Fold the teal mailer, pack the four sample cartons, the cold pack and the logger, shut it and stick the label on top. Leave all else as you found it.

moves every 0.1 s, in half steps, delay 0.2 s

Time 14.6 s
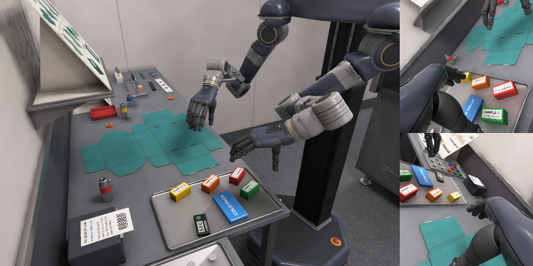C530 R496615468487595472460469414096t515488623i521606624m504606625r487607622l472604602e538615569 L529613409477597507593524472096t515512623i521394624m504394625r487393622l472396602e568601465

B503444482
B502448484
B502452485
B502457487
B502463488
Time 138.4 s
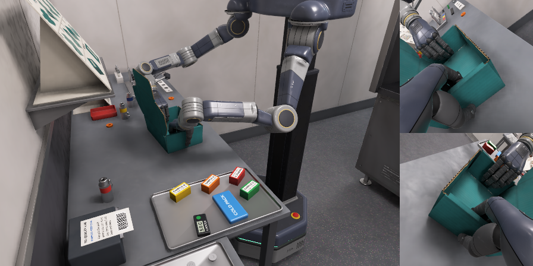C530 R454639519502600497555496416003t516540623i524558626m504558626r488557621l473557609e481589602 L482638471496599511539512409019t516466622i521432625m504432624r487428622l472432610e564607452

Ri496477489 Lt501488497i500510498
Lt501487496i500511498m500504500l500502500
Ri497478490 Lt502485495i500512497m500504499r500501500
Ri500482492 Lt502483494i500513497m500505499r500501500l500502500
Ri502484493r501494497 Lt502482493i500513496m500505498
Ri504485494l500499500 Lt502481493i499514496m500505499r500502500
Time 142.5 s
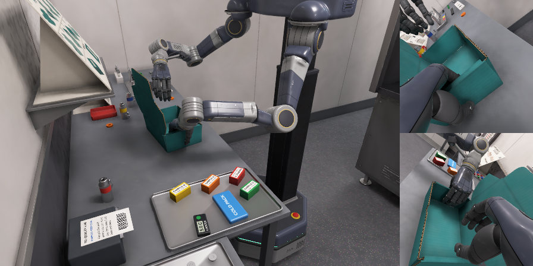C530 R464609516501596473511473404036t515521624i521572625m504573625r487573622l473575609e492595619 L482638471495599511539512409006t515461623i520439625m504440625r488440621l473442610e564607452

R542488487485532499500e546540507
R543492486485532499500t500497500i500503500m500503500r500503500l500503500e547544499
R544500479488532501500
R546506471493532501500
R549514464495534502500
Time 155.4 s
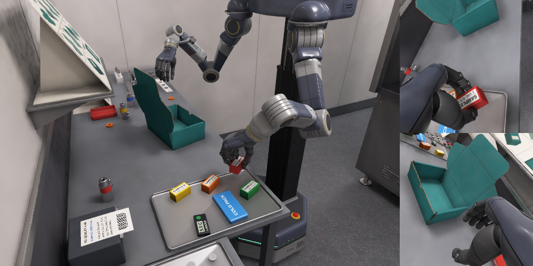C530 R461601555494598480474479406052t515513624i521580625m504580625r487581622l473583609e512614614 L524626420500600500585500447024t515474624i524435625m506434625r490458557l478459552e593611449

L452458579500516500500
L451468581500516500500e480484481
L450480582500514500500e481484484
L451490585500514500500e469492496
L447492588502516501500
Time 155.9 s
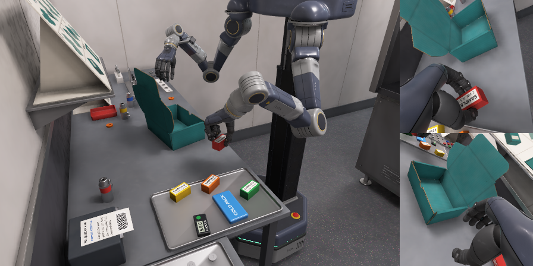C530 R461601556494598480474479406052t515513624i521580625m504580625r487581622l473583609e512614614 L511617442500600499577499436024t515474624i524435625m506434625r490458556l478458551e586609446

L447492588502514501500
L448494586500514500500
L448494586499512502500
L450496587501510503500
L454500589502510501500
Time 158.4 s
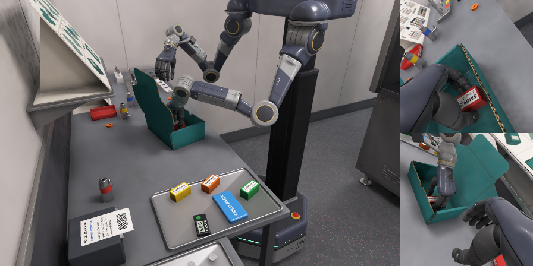C530 R461601556494598480474479406052t515513624i521580625m504580625r487581622l473583609e513614614 L471639509500600500557500418041t515481625i524426626m506426625r490459558l478459552e553608463

L503496499r500500503
Lr500500502l501500504
Lr500500502l500500502
Lr500500502l500500502
Lr500500502
L504492497r500500502
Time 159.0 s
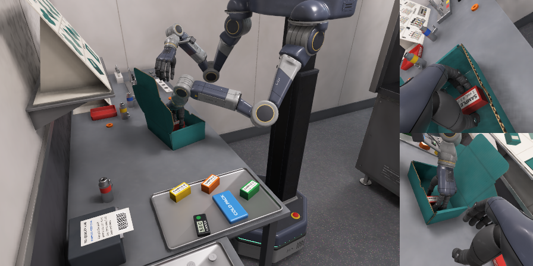C530 R461601556494598480474479406052t515513624i521580625m504580625r487581622l473583609e513614614 L471638509500600500557500418045t515483625i523423626m506423625r490460564l479461559e553608463

L504456496
L507420490t500502500i500498500m500498500r500500501e480474477
L516420472500498500500
L528438449t500503500i500497500m500497500
L538454428500496500500t500504500i500497500m500496500
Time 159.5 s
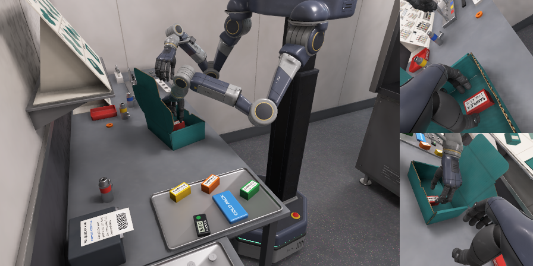C530 R461601556494598480474479406052t515513624i521580625m504580625r487581622l473583609e512614614 L472625506500600500557500418048t515484625i523422626m506422625r490460566l479461560e551604459

L546468416500494500500i500497500
L549476411500494500500t500505500i500495500m500495500
L550478409500496500500m500497500
L552484410499496497500m500497500
L552492410499494497500e546502476
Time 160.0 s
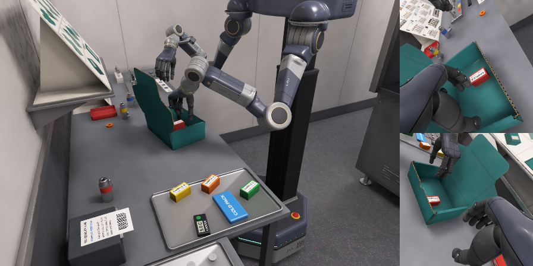C530 R461601556494598480474479406052t515513624i521580625m504580625r487581622l473583609e512614614 L484616483499600500561501421059t515490625i523416626m506416625r490460566l479461560e562606452

L554498409500494500500e551504478
L556502410500494500500
L556504410501494498500
L555502411499494497500
L555502411498492499500
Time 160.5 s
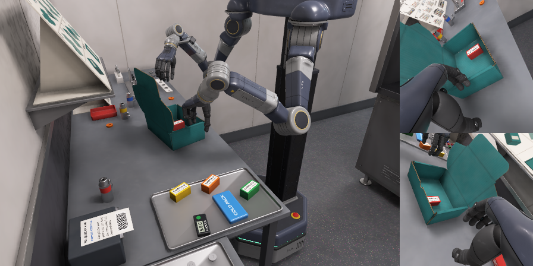C530 R461601556494598480474479406052t515513624i521580625m504580625r487581622l473583609e512614614 L499616458499600501565501424061t515491625i523415626m506415625r490460566l479461560e576607447

L555502411500494500500e546488476
L557502412500494500500e553476466
L556502410498494499500e554470464
L555502411498494499500e547470468
L555504411500494500500e546466470
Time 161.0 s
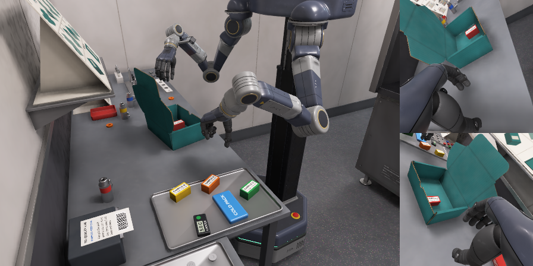C530 R461601556494598480474479406052t515513624i521580625m504580625r487581622l473583609e512614614 L514617433500600500570500429061t515491625i523415626m506415625r490460566l479461560e589604440

L554506413500494500500e539468475
L554512413498494499500e527474482
L554522415498494499500e518480487
L549528424e513482488
L530520457500498500500
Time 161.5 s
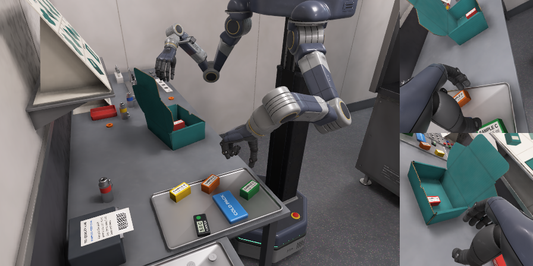C530 R461601556494598480474479406052t515513624i521580625m504580625r487581622l473583609e513614614 L529620408500600500574500433061t515491625i523415626m506415625r490460566l479461560e599596435

L511506487
hold
hold
hold
hold
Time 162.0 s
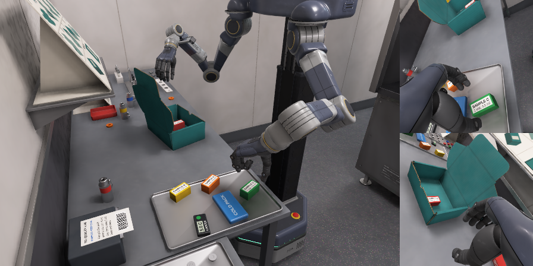C530 R461601556494598480474479406052t515513624i521580625m504580625r487581622l473583609e513614614 L533623402500600500575500434061t515491625i523415626m506415625r490460566l479461560e600595434

L500500504
hold
hold
L499498502
hold
hold
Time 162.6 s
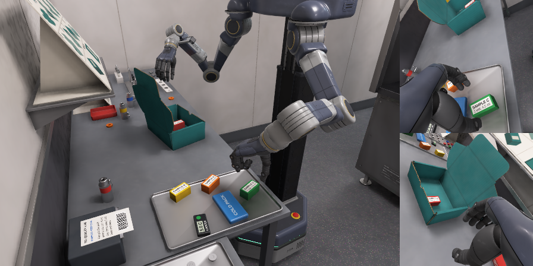C530 R461601555494598480474479406052t515513624i521580625m504580625r487581622l473583609e513614614 L533623402500600500575500434061t515491625i523415626m506415625r490460566l479461560e600595434

L498532504500508500500t500496500i500504500m500505500
L496564504500514500500t500492500i500508500m500509500
L496568503500512500500t500498500i500501500m500501500
L499556502t500490498i500504499m500504499r500500498l500500498
L503532504t500497500i500505500m500504500r500500501l501500500
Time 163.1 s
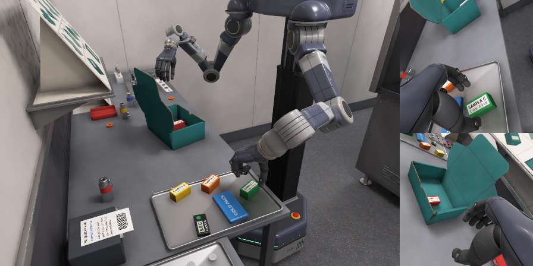C530 R461601556494598480474479406052t515513624i521580625m504580625r487581622l473583609e513614614 L532632403500600501570500429051t515486625i523420626m506421625r490460566l479461560e598597435

Lt500497500i500505500m500505500r500500501
L502498501t500499500i500501500m500501500r500500501l500500501
Lt500490498i500504499m500503499r500499498l500500498
Lt500498500i500504500m500503500r500499500l499500500
L502500501t500492500i500511500m500511500r500500501l500500501
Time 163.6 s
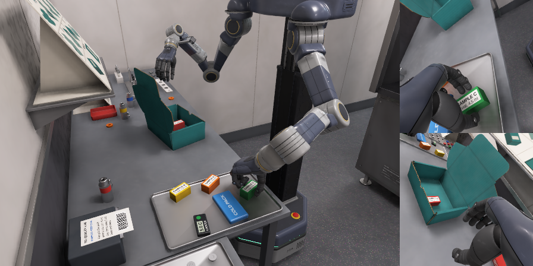C530 R461601556494598480474479406052t515513624i521580625m504580625r487581622l473583609e513614614 L532638403500600500569500428043t515481624i523424625m506424625r490460566l479461560e597599436

Lt500492501i500511501m500511501r500500501l500500501
Lt500490500i500512500m500511500
Lt500498499i500501499m500500499
Lt501489497i499504498m500503498r500500498l501500498
R502500501 Lt502480493i498507496m500506496r500500497l501500497
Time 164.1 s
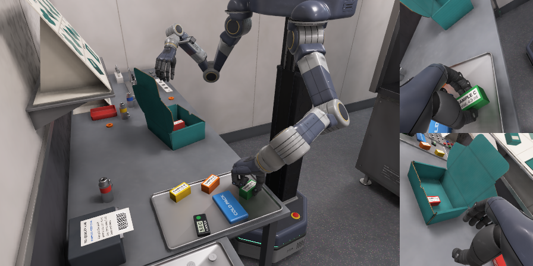C530 R461601556494598480474479406052t515513624i521580625m504580625r487581622l473583609e513614614 L532638403500600500569500428026t515475625i524434627m506434626r490459566l478461560e597599436

Lt502478493i498510497m499509497
L501498503t502478493i499513496m499511496r500500497l501500497
L501494503i499513497r500500497
L501476503l501500498
L501456503r500500497l500500498
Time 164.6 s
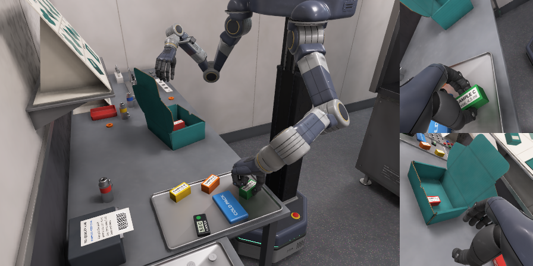C530 R461601555494598480474479406052t515513624i521580625m504580625r487581622l473583609e513614614 L532638403500600500569500428024t515473624i524433625m506433625r490460562l479461556e597599436

L502448501e504480484
L502452501r500500497l500500498
L502470501
hold
Lr499499498l500499499
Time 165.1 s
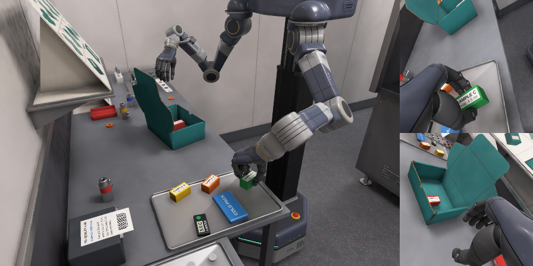C530 R461601555494598480474479406052t515513624i521580625m504580625r487581622l473583609e513614614 L532627403500600500570500428024t515473624i524434625m506433625r491460559l479461553e598595434

hold
L498496508
L481480538500502500500
L463464569500504500500r500498499l500499499
L454458584500506500500
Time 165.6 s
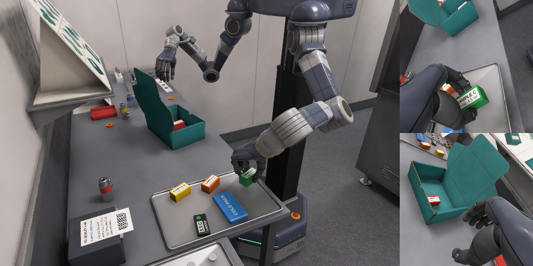C530 R461601555494598480474479406052t515513624i521580625m504580625r487581622l473583609e513614614 L530625406500600500569500428024t515473624i524434625m506433625r490459557l479460552e598596434

L453462586500506500500e479508505
L453472586500504500500e479508505
L452482588500504500500
L451490590500504500500
L451494590502504501500
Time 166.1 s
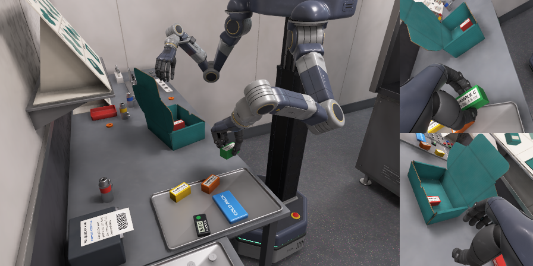C530 R461601556494598480474479406052t515513624i521580625m504580625r487581622l473583609e513614614 L517617429500600499565499424024t515473624i524434625m506433625r490457556l478459551e592599437

L451494589502504501500
L451494589500504500500e463502506
L450494591499504502500e460498505
L451494589501504503500
L453496590502504501500
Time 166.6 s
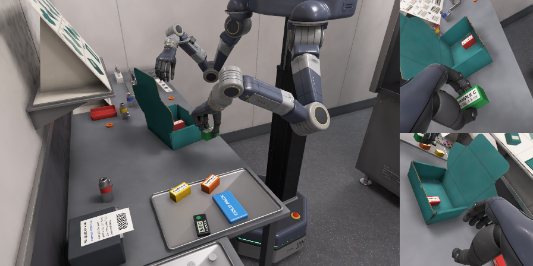C530 R461601556494598480474479406052t515513624i521580625m504580625r487581622l473583609e513614614 L502615454500600499562499422024t515473624i524434625m506433625r490457556l478459551e582601439

L454498591500506500500
L454500591
L454502591502504501500e448492514
L455504589502506501500e447490516
L460508585e449492522
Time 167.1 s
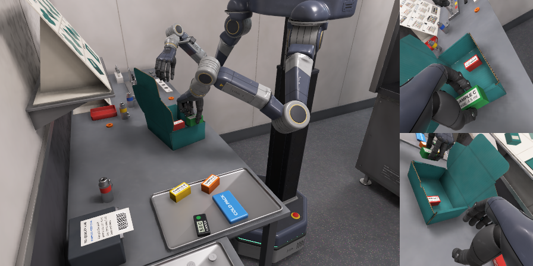C530 R461601556494598480474479406052t515513624i521580625m504580625r487581622l473583609e513614614 L489615480501600500559499419024t515473624i524434625m506433625r490457556l478459551e567600443

L467528571499502502500e465504525
L474552552501502503500e483516525
L486570529
L495574511
L501568503
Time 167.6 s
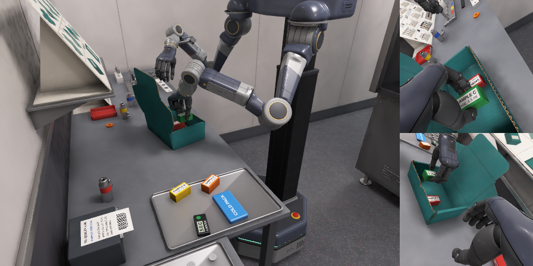C530 R461602556494598480474479406052t515513624i521580625m504580625r487581622l473583609e512614614 L480626497501600500557500418024t515473624i524434625m506433625r490457556l478459551e559602449

L503554499t502484495i499510497m500508497l500499500
L503530499t501494499i499503499m500503499l500499500
L503512499t500501500i500499500m500499500l500501500
Lt500502500i500497500m500498500l500501500
L503500499t500503500i500497500m500496500
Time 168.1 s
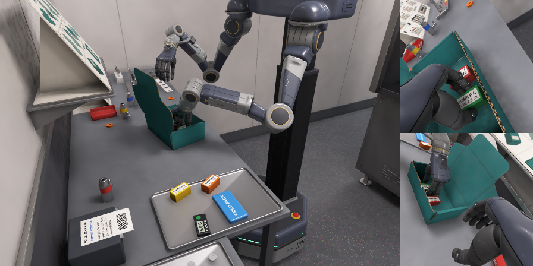C530 R461601556494598480474479406052t515513624i521580625m504580625r487581622l473583609e512614614 L479639497500600500557500418027t515474624i524433625m506433625r490457556l478458551e563607453

Lt500503500i500496500m500496500
Lt500508500i500492500m500491500r500502504l501500501
Lt500506500m500494500r500501504l501501505
Lt500505500r500502507l501501504
Lm500499500l501502504
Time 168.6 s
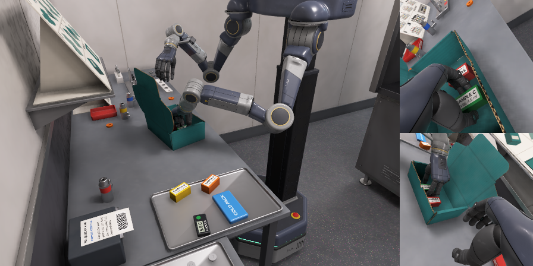C530 R461602556494598480474479406052t515513624i521580625m504580625r487581622l473583609e512614614 L479639497500600500557500418042t515481624i524425625m506424625r490459559l478460552e563607453

L503498499r500500504l500501504
Lr500500502l500500504
Lr500500502
Lr500500502
Lr500500502
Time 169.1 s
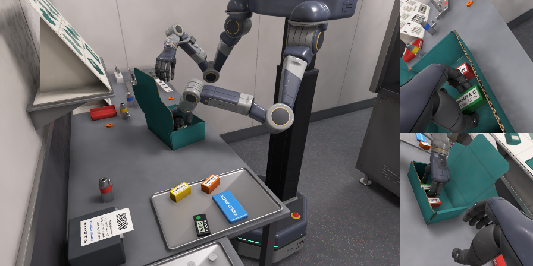C530 R461602556494598480474479406052t515513624i521580625m504580625r487581622l473583609e512614614 L479639497500600500557500418045t515483624i524423625m506424625r490460565l478461559e563607453

L503478499
L504438497
L507416486497500501500t500503500i500497500m500497500e484468474
L515422470496498503500e495470469
L523438449496496504500t500507500i500493500m500493500
L532452431495496506500
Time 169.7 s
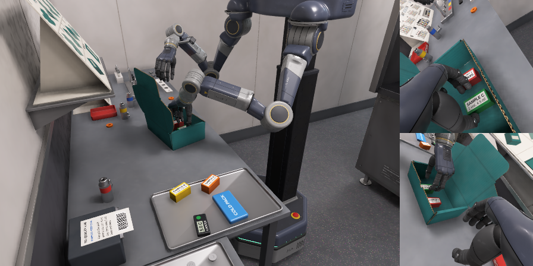C530 R461601556494598480474479406052t515513624i521580625m504580625r487581622l473583609e513614614 L480625495499600499557500418048t515484624i524422625m506422625r490459566l478461559e561602448

L537464420494496508500t500505500i500495500m500495500
L542478416494496508500
L546488416495496506500
L548494417495496506500e558506487
L544498417495496506500e555504489
